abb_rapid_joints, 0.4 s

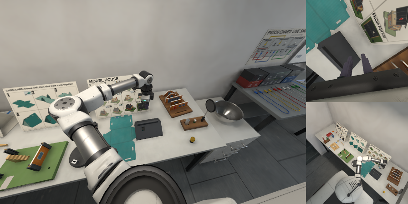R joints -42 98 94 102 83 85 -129, 740 -81 130, 0 0 -100, 93 -36 0, 26. Torso joints 677. Base. Camera 250 -17 651, 70 -15 -70, -21 -98 0
MoveAbsJ [-41.6,97.5,93.7,102.0,83.2,85.0,-128.8], vmax, fine, tool0;
g_MoveTo 26.2;
Set_torso [676.5];
Set_base [0.0,0.0,0.0];

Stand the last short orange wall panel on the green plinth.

MoveAbsJ [-25.5,97.5,95.0,89.7,82.5,85.0,-143.6], vmax, fine, tool0;
Set_base [0.0,0.2,0.0];
